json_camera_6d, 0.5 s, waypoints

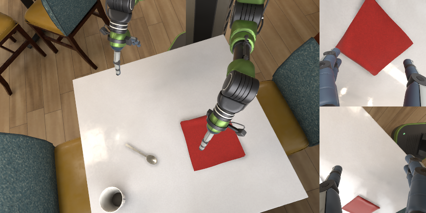R -130 -198 887, 10 38 92, 45 -84 30, 126, tips 0 -75 146, 12 74 147, -12 74 147. L 193 85 783, 10 38 92, -63 74 -24, 126, tips 0 75 145, 12 -74 147, -12 -74 147. Camera 879, -10 -38 -92
{"right": {"position": [-0.130, -0.198, 0.887], "rotation": [-0.888, -0.383, 0.255, 0.449, -0.842, 0.299], "gripper": 0.126, "thumb": [0.000, -0.075, 0.146], "index": [0.012, 0.074, 0.147], "middle": [-0.012, 0.074, 0.147]}, "left": {"position": [0.193, 0.085, 0.783], "rotation": [0.768, 0.556, -0.318, -0.633, 0.738, -0.236], "gripper": 0.126, "thumb": [0.000, 0.075, 0.145], "index": [0.012, -0.074, 0.147], "middle": [-0.012, -0.074, 0.147]}}

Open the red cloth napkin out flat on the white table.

{"right": {"position": [-0.130, -0.198, 0.887], "rotation": [-0.888, -0.383, 0.255, 0.449, -0.842, 0.298], "gripper": 0.126, "thumb": [0.000, -0.075, 0.146], "index": [0.012, 0.074, 0.147], "middle": [-0.012, 0.074, 0.147]}, "left": {"position": [0.202, 0.120, 0.861], "rotation": [0.766, 0.556, -0.322, -0.634, 0.735, -0.239], "gripper": 0.126, "thumb": [0.000, 0.075, 0.145], "index": [0.012, -0.074, 0.147], "middle": [-0.012, -0.074, 0.147]}}
